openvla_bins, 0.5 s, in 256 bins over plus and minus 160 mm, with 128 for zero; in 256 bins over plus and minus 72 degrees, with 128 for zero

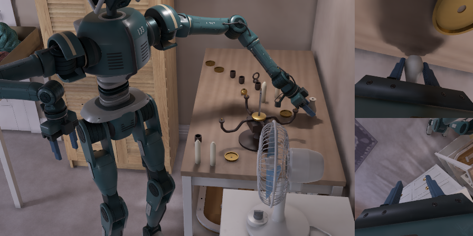R -355 104 1442, 10 86 49, 58 -45 68, 60. L 595 -33 1997, 72 62 29, 13 -54 83, 45. Base. Camera 1940, -3 -84 -54

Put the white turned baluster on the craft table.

128 128 128 128 128 128 140 128 131 130 128 128 128 93 128 128 128
